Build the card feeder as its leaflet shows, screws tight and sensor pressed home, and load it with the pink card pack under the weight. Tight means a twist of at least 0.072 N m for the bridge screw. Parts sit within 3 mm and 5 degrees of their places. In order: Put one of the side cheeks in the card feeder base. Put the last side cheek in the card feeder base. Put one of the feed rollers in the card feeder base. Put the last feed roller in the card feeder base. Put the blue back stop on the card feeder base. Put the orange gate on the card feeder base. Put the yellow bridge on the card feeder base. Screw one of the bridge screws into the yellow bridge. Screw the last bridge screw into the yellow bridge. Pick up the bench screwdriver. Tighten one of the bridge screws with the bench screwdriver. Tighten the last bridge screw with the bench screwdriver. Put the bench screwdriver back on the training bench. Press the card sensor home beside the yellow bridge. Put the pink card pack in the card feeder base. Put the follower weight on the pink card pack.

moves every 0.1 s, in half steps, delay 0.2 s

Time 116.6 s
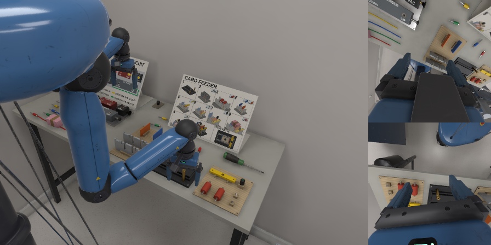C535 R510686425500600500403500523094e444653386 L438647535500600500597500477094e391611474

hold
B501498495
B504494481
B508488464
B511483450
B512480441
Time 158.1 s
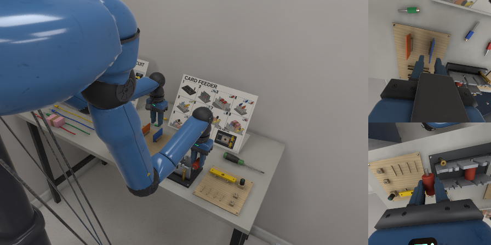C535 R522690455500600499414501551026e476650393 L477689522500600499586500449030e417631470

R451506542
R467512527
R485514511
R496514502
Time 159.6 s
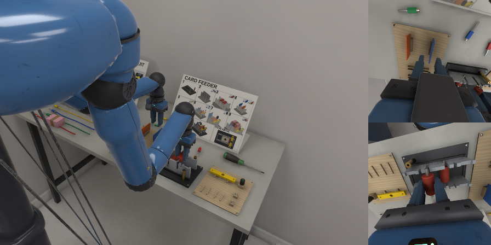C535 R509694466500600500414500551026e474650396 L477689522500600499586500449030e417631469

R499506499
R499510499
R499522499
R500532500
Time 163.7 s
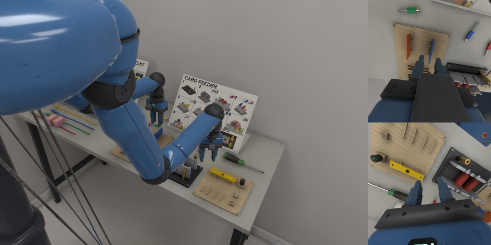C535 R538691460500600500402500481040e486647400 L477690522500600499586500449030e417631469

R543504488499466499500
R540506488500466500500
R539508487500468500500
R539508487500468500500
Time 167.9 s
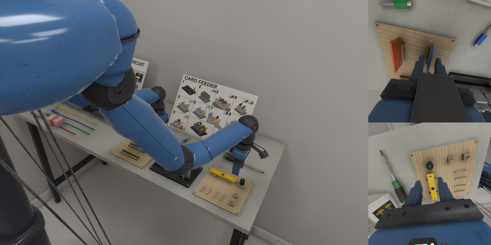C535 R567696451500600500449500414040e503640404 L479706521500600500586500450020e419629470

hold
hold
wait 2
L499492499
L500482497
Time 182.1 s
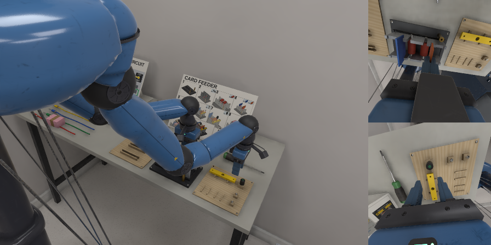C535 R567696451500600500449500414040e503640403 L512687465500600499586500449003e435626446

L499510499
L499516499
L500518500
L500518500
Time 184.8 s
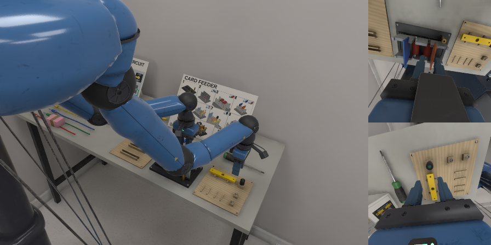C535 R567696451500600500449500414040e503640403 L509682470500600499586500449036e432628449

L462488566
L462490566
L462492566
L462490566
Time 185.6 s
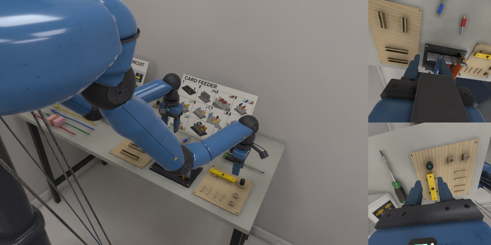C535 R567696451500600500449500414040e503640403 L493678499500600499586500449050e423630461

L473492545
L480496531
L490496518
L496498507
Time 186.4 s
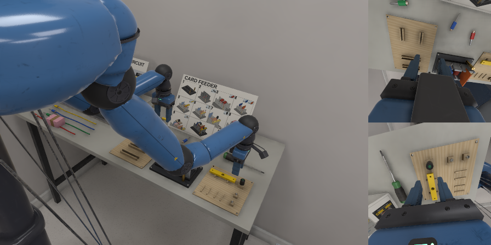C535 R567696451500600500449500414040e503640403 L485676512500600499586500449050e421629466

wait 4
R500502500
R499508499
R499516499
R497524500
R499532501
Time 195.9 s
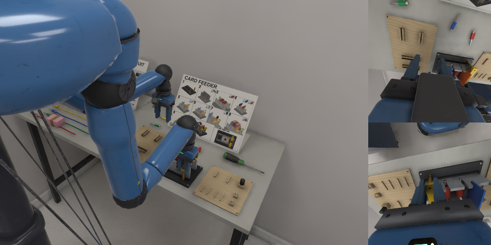C535 R511698449500600500414500551021e469653382 L485676512500600499586500449050e421630466

R500502500
hold
hold
hold
hold
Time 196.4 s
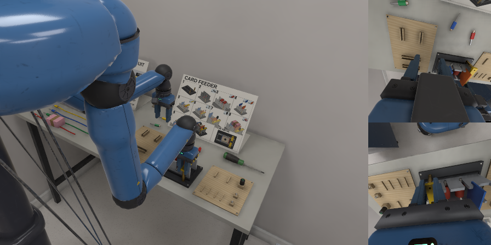C535 R511698449500600500414500551021e469653382 L485676512500600499586500449050e421629466

hold
hold
hold
hold
R500502500500500500514
R500502500500500500512
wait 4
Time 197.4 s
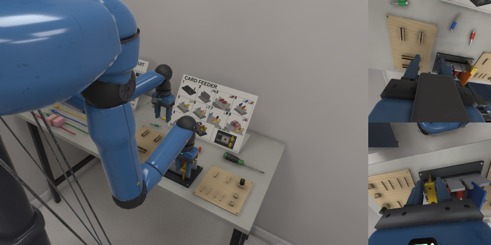C535 R511698449500600500414500551035e469653382 L485676512500600499586500449050e421630466

hold
hold
R500492500
R501484499
R503472497
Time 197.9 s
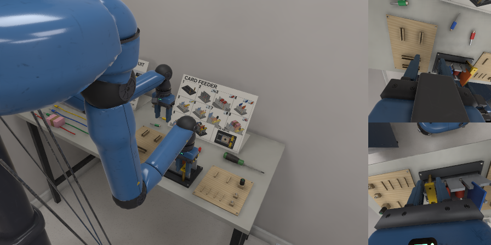C535 R511697449500600500414500551033e469653382 L485676512500600499586500449050e421630466

R508464494500498500500
R528472484500494500500
R547486475500490500489
R555496469500488500500
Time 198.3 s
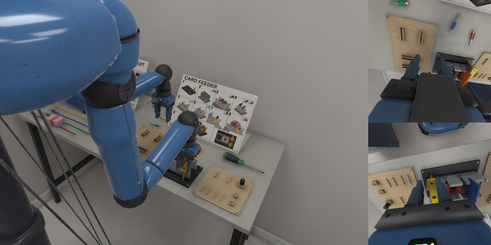C535 R514691447500600501413500549033e470652383 L485676512500600499586500449050e421629466

R554502470499484499500
R547504478499476499500
R540504485499468499500
R536506490500466500500
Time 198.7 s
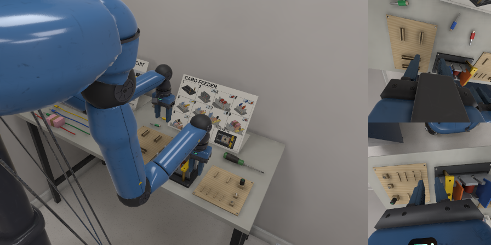C535 R525691441500600500407500537022e472652384 L485676512500600499586500449050e421630466

R535506491500466500500
R535506491499466499500
R535506491499466499500
R532504491500466500500
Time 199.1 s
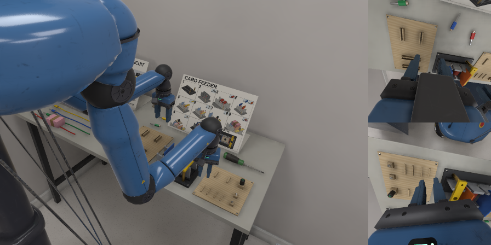C535 R533693439500600500401500511022e476652386 L485676512500600499586500449050e421630466

R532502491500464500500
R532504491500464500500
R534506493501466499500
R534506493501466499500
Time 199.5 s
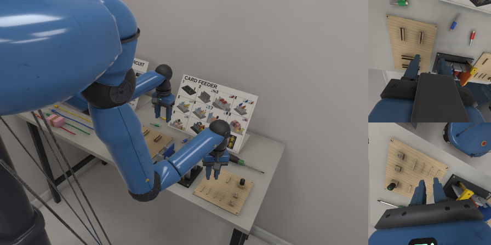C535 R540694437499600500401499484022e480651388 L485676512500600499586500449050e421630466

R532506491500466500500
R534504493500466500500
R535504491499466499500
R533506490499466499500
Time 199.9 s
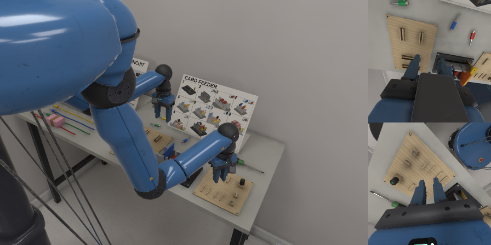C535 R548695436499600500409500459022e484650389 L485676512500600499586500449050e421630466

R533504490501466499500
R532504491500466500500
R534504493500466500500
R534506493500464500500
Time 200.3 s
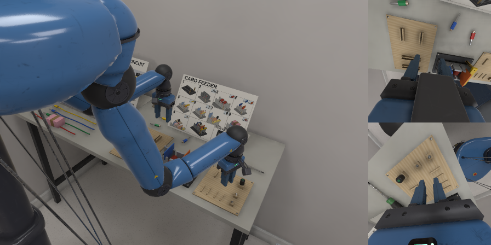C535 R555696434500600500423500436022e489648391 L485676512500600499586500449050e421630466

R534506493500464500500
R532510491501468499500
R529518491501470499500
R518526495499482499500
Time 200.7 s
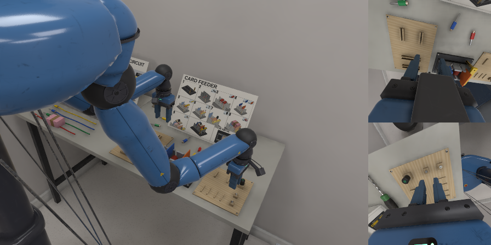C535 R563698432500600500442500418022e494646392 L485676512500600499586500449050e421630466

R507532498
R500528500
R497518500
hold
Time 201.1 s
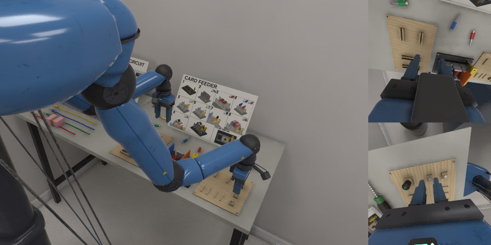C535 R565705431500600499449500414022e495646393 L485676512500600499586500449050e421630466

R500502500
hold
hold
R500498500
hold
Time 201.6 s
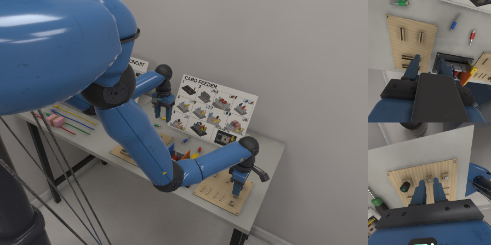C535 R565706431500600500449500414022e495646393 L485676512500600499586500449050e421630466

hold
R499498499
hold
R501498499
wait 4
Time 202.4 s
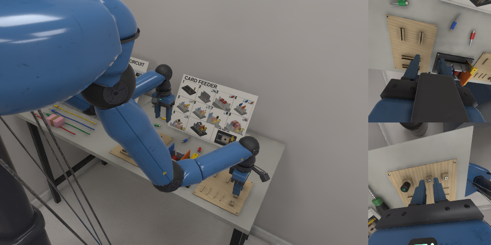C535 R565706431500600500449500414022e495646393 L485676512500600499586500449050e421630466

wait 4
R497502500
R497508500
R500510500
R500512500
R499516501
R499514501
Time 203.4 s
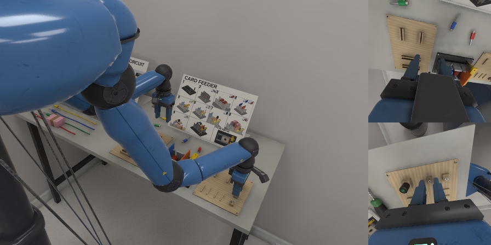C535 R565708431500600500449500414022e495646393 L485676512500600499586500449050e421630466

R500510500
R500508500
hold
hold
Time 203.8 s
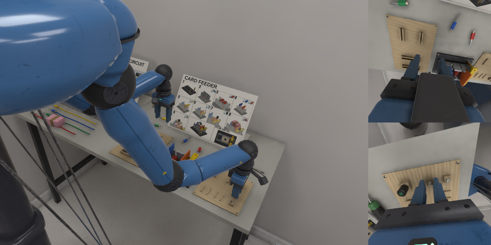C535 R565711432500600499449500414022e495646393 L485676512500600499586500449050e421630466

R499500499
hold
hold
R500498500500498500478
hold
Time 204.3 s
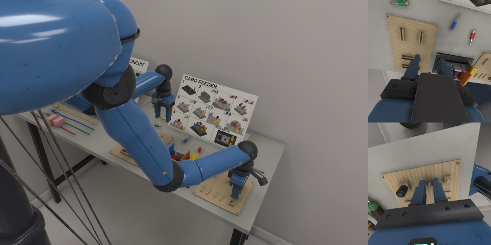C535 R565711431500600500449500414022e495646393 L485676512500600499586500449050e421630466

hold
hold
hold
hold
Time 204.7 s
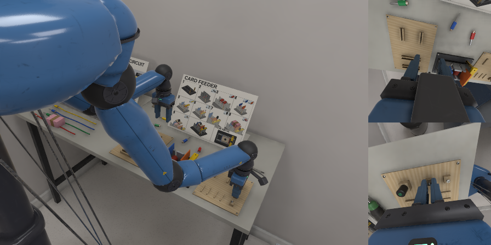C535 R565711431500600499450500414008e495646393 L485676512500600499586500449050e421630466

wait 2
R500494500
R500484500
R500470500
R497460500
R490454508
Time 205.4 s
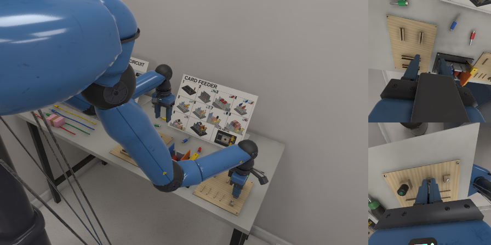C535 R565708432500600500449500414008e495646393 L485676512500600499586500449050e421630466

R482454516
R472464528
R461476540
R456480546
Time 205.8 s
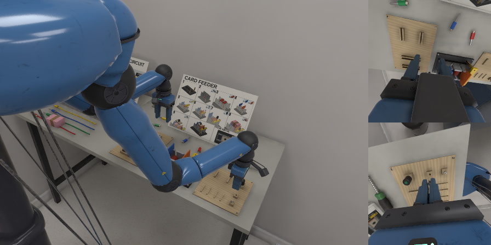C535 R562698434501600500449500414008e493646393 L485676512500600499586500449050e421629466

R454480548
R454482545
R454482545
R456482546
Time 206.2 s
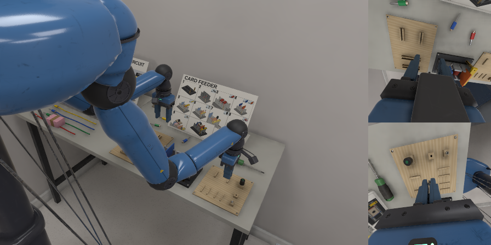C535 R553694444501600499450500414008e490647396 L485676512500600499586500449050e421629466

R456482546501500501500
R457482547
R457482547
R456486546
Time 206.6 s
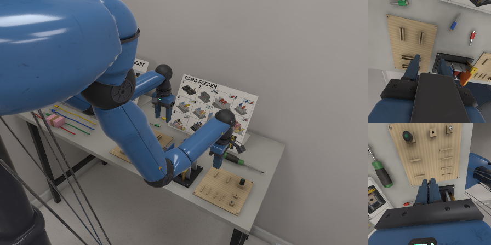C535 R543690454500600500449500414008e487647399 L485676512500600499586500449050e421629466

R453490546
R450496544
R450498541
R456502533
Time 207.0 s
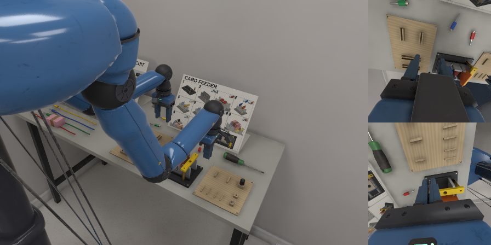C535 R533688465500600500449500414008e485646403 L485676512500600499586500449050e421629466

R467506527
R482508514
R494508503
hold
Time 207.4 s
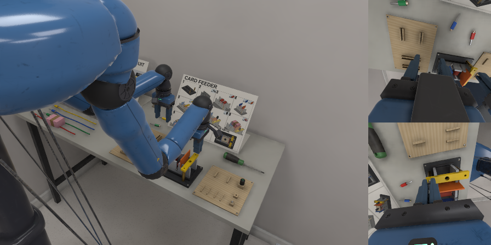C535 R524689472500600500449500414008e483646405 L485676512500600499586500449050e421629466

hold
R500500500
hold
hold
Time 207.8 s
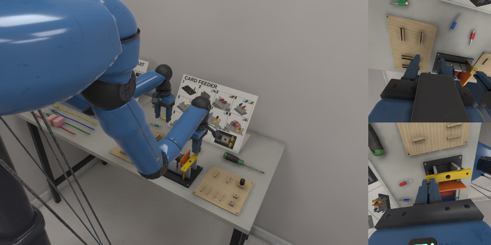C535 R524690472500600500449500414008e483646405 L485676512500600499586500449050e421630466

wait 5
R499502499
R497504500
R497504500
R497504500
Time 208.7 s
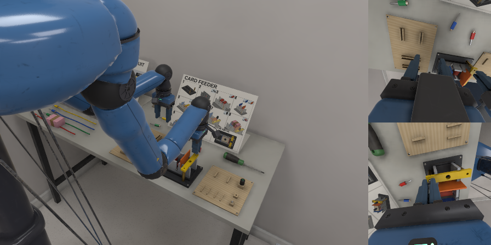C535 R524690472500600500449500414008e483646405 L485676512500600499586500449050e421630466

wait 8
R500500500
hold
R500500500
R500502500
R500504500
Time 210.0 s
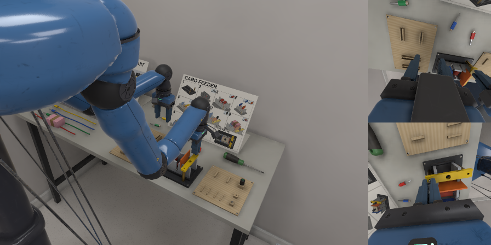C535 R524691472500600500449500414008e482646405 L485676512500600499586500449050e421630466

R500504500
R500506500
R500506500
R499506499
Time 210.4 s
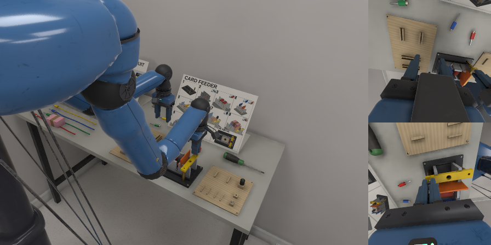C535 R524692472500600500449500414008e482646405 L485676512500600499586500449050e421630466

R499506499
R500506500
R500504500
hold
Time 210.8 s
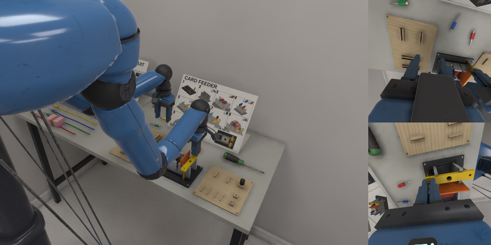C535 R524693472500600500449500414008e482646404 L485676512500600499586500449050e421630466

hold
hold
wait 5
R499500501500520500500
R499500501500542500500
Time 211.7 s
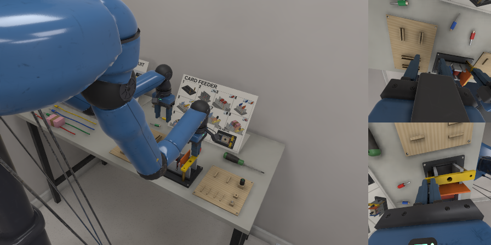C535 R524694472500600500449500414008e482646404 L485676512500600499586500449050e421630466

R499502501500562500500
R499502501500578500500
R499502501500586500500 L499500501
R499502501500588500500
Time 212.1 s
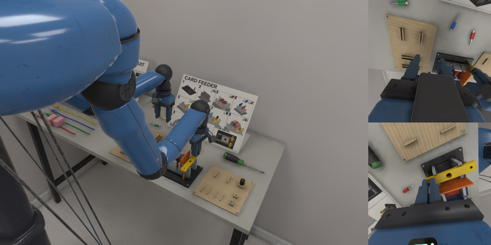C535 R524694472500600500422500437008e482646405 L485676512500600499586500449050e421629466

R499502501500590500500
R499502501500590500500
R499502501500588500500
R499502501501588499500
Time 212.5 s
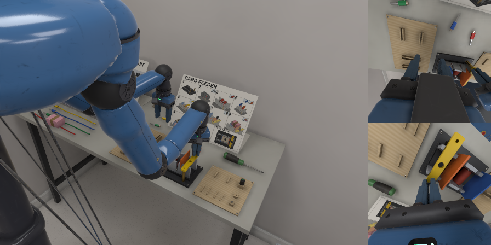C535 R524694472500600499400500499008e483646405 L485676512500600499586500449050e421630466

R499502501501590499500
R499502501501588501500
R499502501501588501500
R499502501500590500500
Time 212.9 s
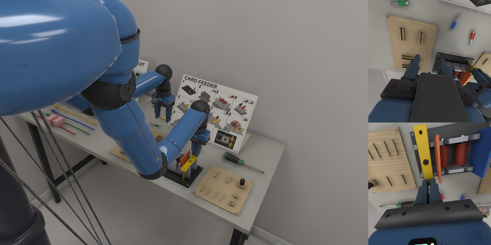C535 R524694472500600500421500562008e482646405 L485676512500600499586500449050e421630466

R499502501500588500500
R497502500501588501500
R497502500501590501500
R499502501500590500500
